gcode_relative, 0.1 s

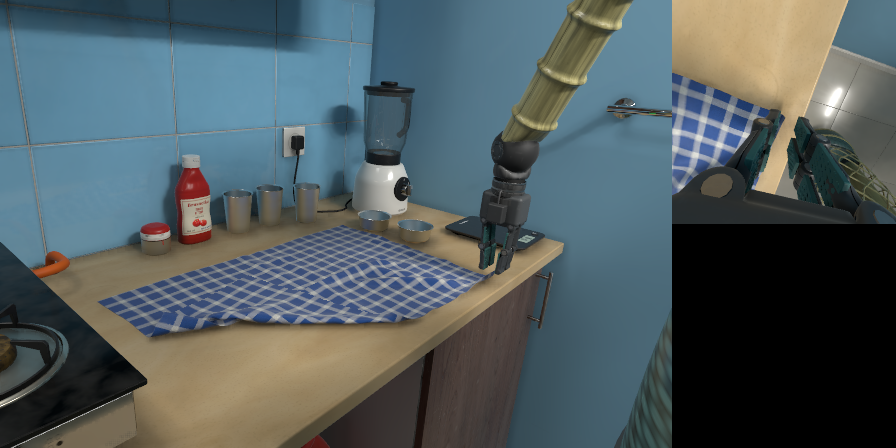R 527 -513 868, 1 0 -100, -100 -1 -1, 22. Camera 177 389 1233, 63 -71 -32, -74 -67 5

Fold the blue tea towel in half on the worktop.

G91 G1 X2.8 Y5.2 Z16.0 A0.0 B-0.1 C1.3 S21.9
